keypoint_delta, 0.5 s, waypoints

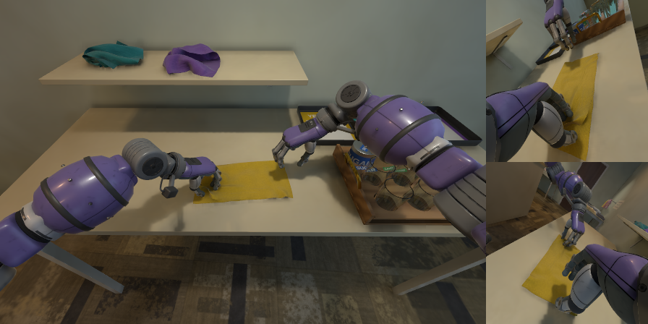R 138 416 404, -9 100 0, -100 -9 -4, 40, tips 14 19 124, 23 74 125, 6 75 125, -10 40 66. L -103 478 355, 4 100 3, -75 5 -65, 26, tips 15 -27 124, 24 -67 125, 6 -68 126, -10 -40 66. Base. Head 0 46. Camera 1294, 0 72 70, 100 0 0

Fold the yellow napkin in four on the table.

R500500500504501500495500500t500500500i500499500m500500500r500500499 L498502498493501494507500506t499506500i500495500m500497500r500500500 B500500500
